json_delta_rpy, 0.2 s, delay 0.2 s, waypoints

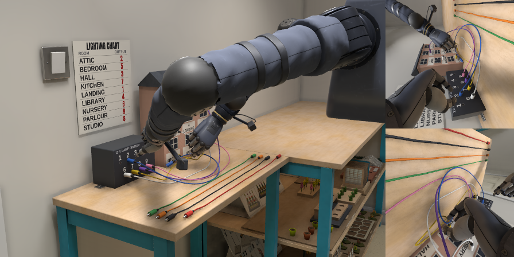R 601 -43 832, 75 -12 -65, -21 89 -40, 7, tips 15 31 124, 15 63 125, 6 44 74, -10 40 66, -21 39 59. L 588 227 894, 82 -1 -57, -8 99 -14, 6, tips 15 -32 124, 16 -62 126, 7 -43 75, -10 -40 66, -21 -39 59. Base. Camera -183 1057 1199, 57 -79 -21, -81 -58 -1

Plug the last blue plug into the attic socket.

{"right": {"position": {"x": -0.6, "y": -2.8, "z": -6.4}, "thumb": {"thumb_x": 0.0, "thumb_y": -0.1, "thumb_z": 0.0}, "index": {"index_x": -0.1, "index_y": -0.1, "index_z": 0.0}, "middle": {"middle_x": 0.0, "middle_y": 0.1, "middle_z": 0.0}, "ring": {"ring_x": 0.2, "ring_y": 0.7, "ring_z": -0.4}, "little": {"little_x": 0.0, "little_y": 0.2, "little_z": -0.5}}, "left": {"position": {"x": 0.2, "y": 0.3, "z": 0.3}, "thumb": {"thumb_x": 0.0, "thumb_y": 0.8, "thumb_z": 0.0}, "index": {"index_x": -0.6, "index_y": 1.1, "index_z": -0.1}, "middle": {"middle_x": 0.0, "middle_y": 0.0, "middle_z": 0.1}, "ring": {"ring_x": 0.0, "ring_y": 0.0, "ring_z": -0.3}, "little": {"little_x": -0.3, "little_y": 0.0, "little_z": -0.2}}, "base": {"forward": 0.1, "left": 0.0, "turn_left": 0.0}}
